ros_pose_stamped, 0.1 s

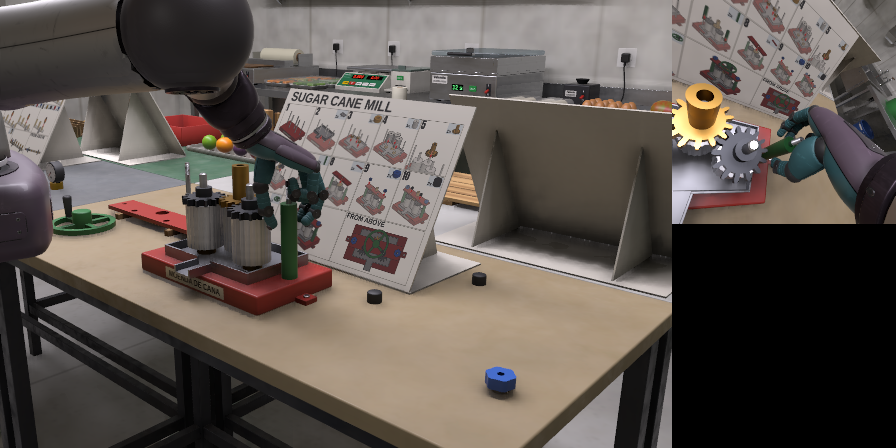R 479 6 120, 1 0 -100, 100 -8 1, 34, tips 15 22 124, 24 71 125, 7 71 125, -10 41 64, -22 39 58. Base. Camera 2 -839 391, 53 80 -28, 83 -55 1
pose: {position: {x: 0.4788, y: 0.0063, z: 0.1201}, orientation: {x: 0.736, y: 0.677, z: 0.006, w: 0.002}}
gripper: {position: 0.0343}
thumb: {thumb_x: 0.0148, thumb_y: 0.0221, thumb_z: 0.1239}
index: {index_x: 0.0242, index_y: 0.0714, index_z: 0.1249}
middle: {middle_x: 0.0065, middle_y: 0.0715, middle_z: 0.1253}
ring: {ring_x: -0.0103, ring_y: 0.0412, ring_z: 0.0637}
little: {little_x: -0.0216, little_y: 0.0390, little_z: 0.0577}
base: {forward: 0.0000, left: 0.0000, turn_left: 0.000}

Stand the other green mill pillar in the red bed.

pose: {position: {x: 0.4800, y: 0.0117, z: 0.1585}, orientation: {x: 0.736, y: 0.677, z: 0.006, w: 0.002}}
thumb: {thumb_x: 0.0151, thumb_y: 0.0215, thumb_z: 0.1239}
index: {index_x: 0.0242, index_y: 0.0715, index_z: 0.1249}
middle: {middle_x: 0.0065, middle_y: 0.0714, middle_z: 0.1254}
ring: {ring_x: -0.0103, ring_y: 0.0411, ring_z: 0.0657}
little: {little_x: -0.0211, little_y: 0.0394, little_z: 0.0592}
base: {forward: 0.0000, left: -0.0001, turn_left: 0.000}
